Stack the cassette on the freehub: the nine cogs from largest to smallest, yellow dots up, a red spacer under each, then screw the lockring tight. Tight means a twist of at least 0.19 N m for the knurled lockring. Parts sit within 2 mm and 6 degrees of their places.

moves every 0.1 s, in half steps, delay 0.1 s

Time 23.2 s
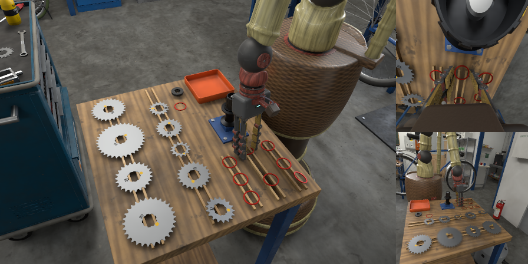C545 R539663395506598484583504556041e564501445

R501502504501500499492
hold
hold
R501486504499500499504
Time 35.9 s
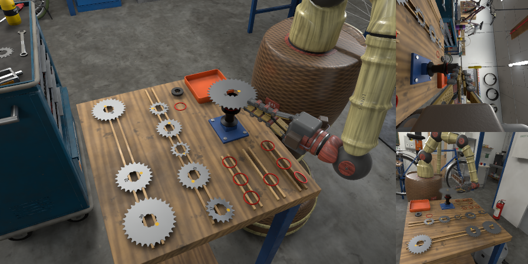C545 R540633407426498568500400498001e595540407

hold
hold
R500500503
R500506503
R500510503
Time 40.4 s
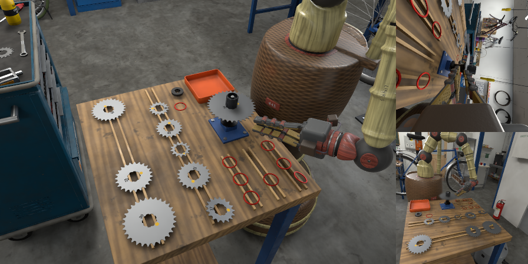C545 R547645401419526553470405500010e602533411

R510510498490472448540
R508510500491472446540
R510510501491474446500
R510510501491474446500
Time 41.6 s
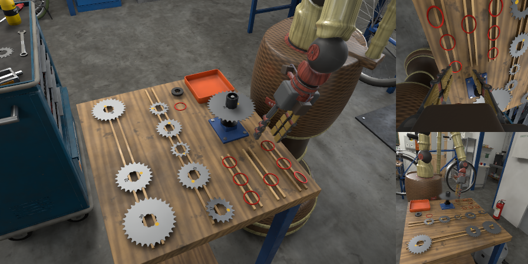C545 R554653400477597505407480470053e586495446

R507508501494484472500
R506506503497488480500
R506502503498492487500
R503500503499496493500
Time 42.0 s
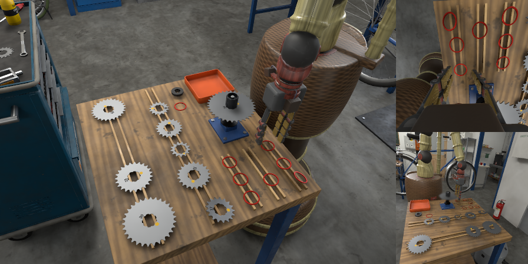C545 R555655400497600499408497460053e578493444

R501498504
hold
hold
R503510506500500500503
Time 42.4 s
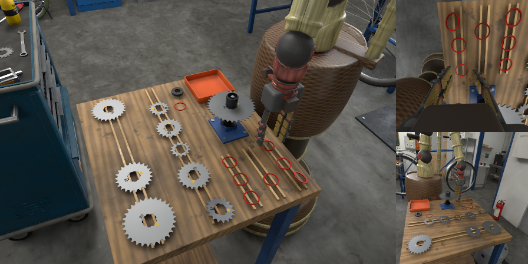C545 R556656400500600499409500459053e577493444

R504520507
R504526507
R500520503500500500481
R500514503
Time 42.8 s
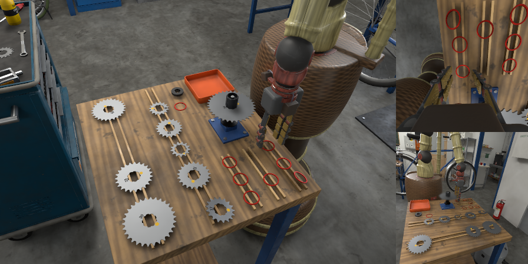C545 R556659400500600499409500459053e576495442

R499506501
hold
R500498503
hold
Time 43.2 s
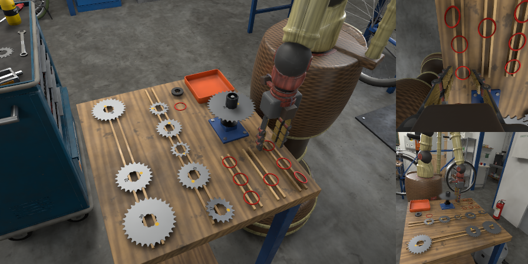C545 R556662400500600499409500459046e575497440

hold
hold
R500498503500500500493
R500498503500500500504
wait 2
R500486503
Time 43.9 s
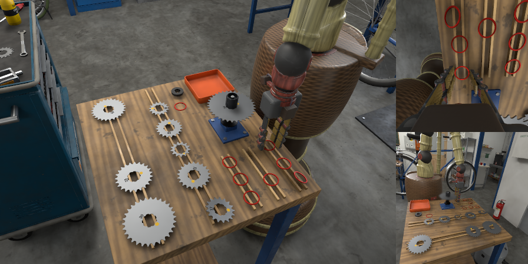C545 R556662400500600499409500459040e575497440

R500472503
R497444503
R496422507
R485404513
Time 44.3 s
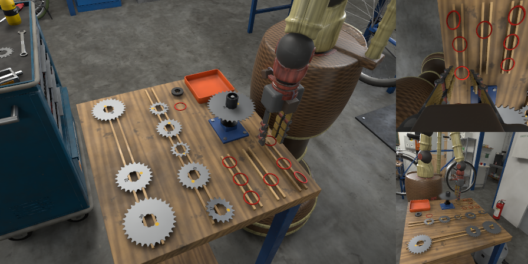C545 R556655400500600499409500459040e577494444

R473400522
R458404532
R444412537
R431428547
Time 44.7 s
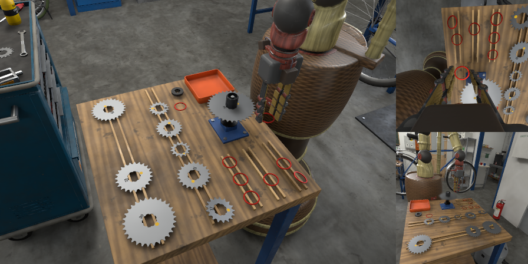C545 R550635405501600498409500459040e582484459

R424446555
R426470556
R431488547
R445506539
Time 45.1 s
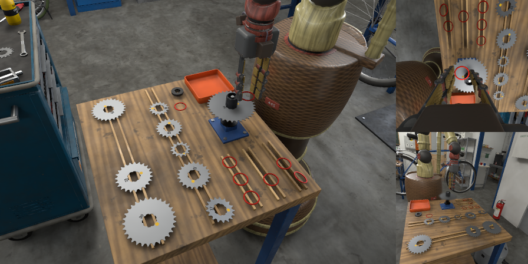C545 R535626415501600498409500459040e582480469

R459516530
R478518520
R490512510
R497506506
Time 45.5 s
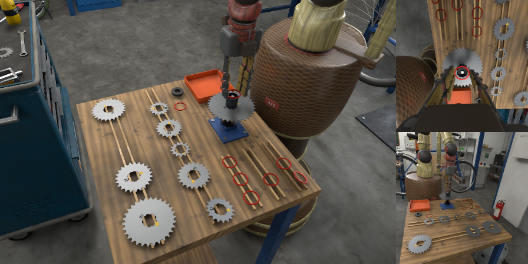C545 R528630420501600499409500459040e577481468

hold
hold
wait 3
R501500501
R501504501
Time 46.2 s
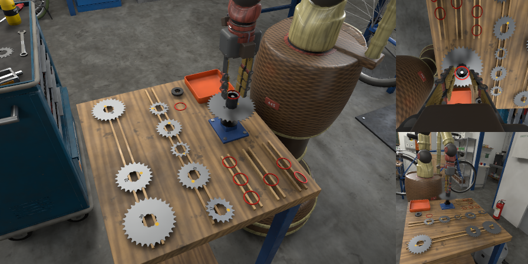C545 R528630420500600499409500459040e577481468

R500508503
R500508503
R500508503
R501510501
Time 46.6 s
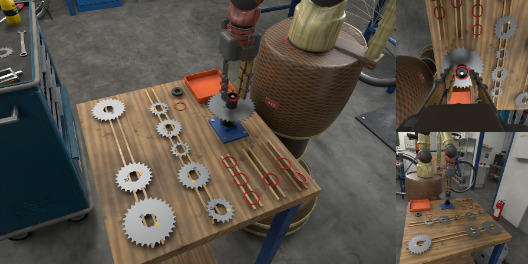C545 R528632420500600499409500459040e576482467

R500510503
R500508503
R500508503
R500508503
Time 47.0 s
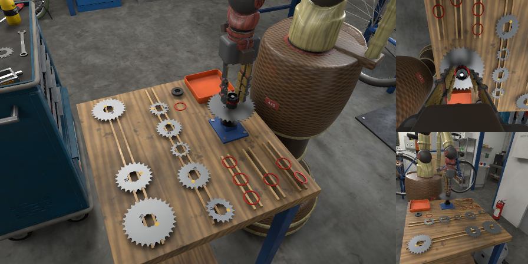C545 R528635420501600499409500459040e574483466

R500510503
R500508503
R501508501
R501508501
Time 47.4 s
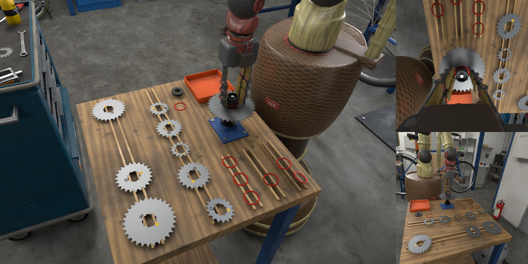C545 R528637420501600499409500459040e573484464

R500510503
R501510501
R501506501
hold
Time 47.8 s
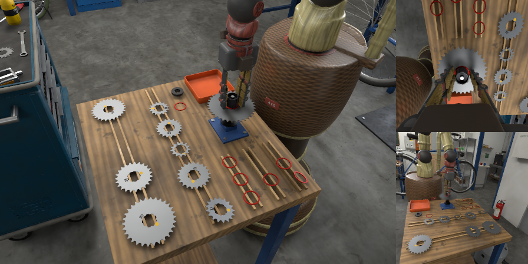C545 R528639420500600499409500459040e572485463

hold
R500498503
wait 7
R500498503500500500515
R500498503500500500509
hold
